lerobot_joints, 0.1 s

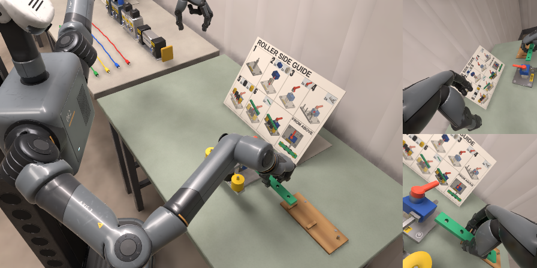R joints 52 47 -44 96 57 -65 19, 673 -119 114, 2 0 -100, 85 52 2, 18, tips 16 28 123, 25 63 124, 6 63 124, -14 42 56. L joints 107 115 -70 133 103 -79 45, 453 300 391, 0 -1 -100, -100 0 0, 58, tips 16 -9 123, 27 -84 125, 6 -84 124, -13 -40 66. Torso joints 607. Base. Camera 444 -720 892, 2 72 -70, 100 -4 0
{"right_j1.pos": 52.2, "right_j2.pos": 47.2, "right_j3.pos": -44.3, "right_j4.pos": 96.0, "right_j5.pos": 57.4, "right_j6.pos": -65.2, "right_j7.pos": 19.4, "right_grip.pos": 19, "right_thumb_x.pos": 16.4, "right_thumb_y.pos": 28.3, "right_thumb_z.pos": 123.3, "right_index_x.pos": 25.0, "right_index_y.pos": 62.9, "right_index_z.pos": 124.5, "right_middle_x.pos": 5.6, "right_middle_y.pos": 63.2, "right_middle_z.pos": 124.4, "right_ring_x.pos": -13.5, "right_ring_y.pos": 42.2, "right_ring_z.pos": 56.3, "left_j1.pos": 107.5, "left_j2.pos": 115.3, "left_j3.pos": -70.0, "left_j4.pos": 133.1, "left_j5.pos": 103.2, "left_j6.pos": -79.5, "left_j7.pos": 44.8, "left_grip.pos": 60, "left_thumb_x.pos": 16.3, "left_thumb_y.pos": -9.5, "left_thumb_z.pos": 123.4, "left_index_x.pos": 26.9, "left_index_y.pos": -83.6, "left_index_z.pos": 124.5, "left_middle_x.pos": 5.6, "left_middle_y.pos": -83.9, "left_middle_z.pos": 124.5, "left_ring_x.pos": -13.1, "left_ring_y.pos": -40.0, "left_ring_z.pos": 66.2, "t1.pos": 606.6, "forward.pos": 0.0, "left.pos": 0.0, "turn_left.pos": 0.0}

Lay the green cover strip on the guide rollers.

{"right_j1.pos": 50.1, "right_j2.pos": 49.7, "right_j3.pos": -43.0, "right_j4.pos": 107.3, "right_j5.pos": 55.6, "right_j6.pos": -70.1, "right_j7.pos": 26.8, "right_grip.pos": 4, "right_thumb_x.pos": 18.9, "right_thumb_y.pos": 51.2, "right_thumb_z.pos": 116.1, "right_index_x.pos": 24.0, "right_index_y.pos": 51.4, "right_index_z.pos": 120.5, "right_middle_x.pos": 5.6, "right_middle_y.pos": 52.4, "right_middle_z.pos": 120.4, "right_ring_x.pos": -13.4, "right_ring_y.pos": 42.2, "right_ring_z.pos": 56.2, "left_j1.pos": 107.5, "left_j2.pos": 115.4, "left_j3.pos": -70.0, "left_j4.pos": 133.2, "left_j5.pos": 103.2, "left_j6.pos": -79.5, "left_j7.pos": 44.8, "left_grip.pos": 60, "left_thumb_x.pos": 16.4, "left_thumb_y.pos": -9.6, "left_thumb_z.pos": 123.5, "left_index_x.pos": 26.9, "left_index_y.pos": -83.4, "left_index_z.pos": 124.5, "left_middle_x.pos": 5.6, "left_middle_y.pos": -83.3, "left_middle_z.pos": 124.5, "left_ring_x.pos": -13.2, "left_ring_y.pos": -39.9, "left_ring_z.pos": 66.3, "t1.pos": 606.6, "forward.pos": 0.0, "left.pos": 0.0, "turn_left.pos": 0.0}
